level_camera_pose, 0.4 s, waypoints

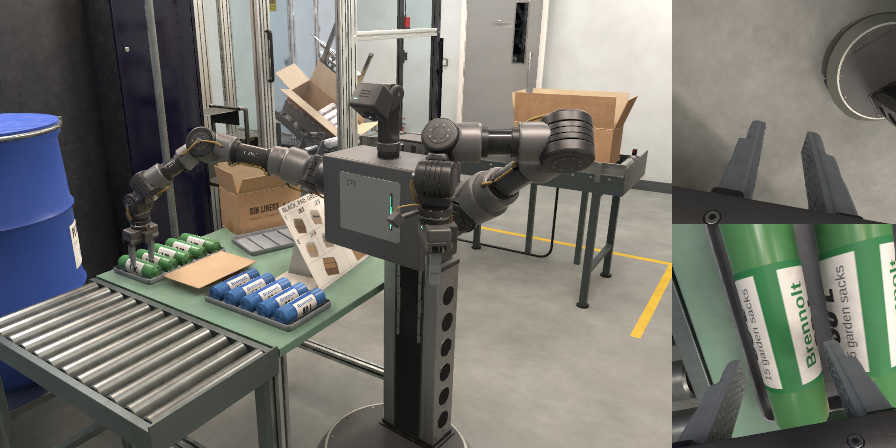R -678 759 1890, -9 99 6, 59 0 81, 62. L 190 506 1137, 0 100 0, -4 0 100, 30. Base. Camera 826, -1 32 95, 100 2 0
R330690723491599506559500581062 L548626534500600500496500600030 B500500500

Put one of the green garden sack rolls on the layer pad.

R330697723491599506559500581062
